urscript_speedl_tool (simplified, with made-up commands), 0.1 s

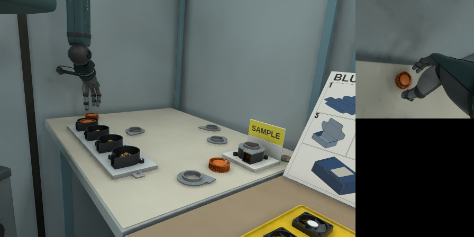R -351 224 1049, 0 100 0, 11 0 99, 69, tips 15 5 125, 24 89 125, 7 88 126. Base. Camera 286, 1 24 97, 100 -5 0

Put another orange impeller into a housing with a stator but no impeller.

speedl(in_tool([0.011, 0.029, 0.017, 0.01, 0.04, -0.03]), a=5)
rq_move(72)
set_thumb([0.000, 0.000, 0.000])
set_index([0.000, 0.000, 0.000])
set_middle([0.000, 0.000, 0.000])
set_base([0.000, 0.000, 0.00])
